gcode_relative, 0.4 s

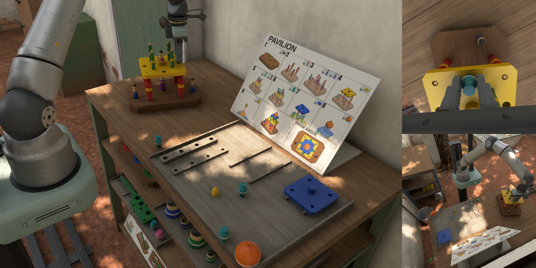R 593 277 1025, 0 0 -100, -37 -93 0, 23. Base. Camera -2 -743 1533, 46 67 -59, 83 -56 0

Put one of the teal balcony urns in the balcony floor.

G91 G1 X0.0 Y0.0 Z-4.7 A0.0 B0.0 C0.0 S19.2
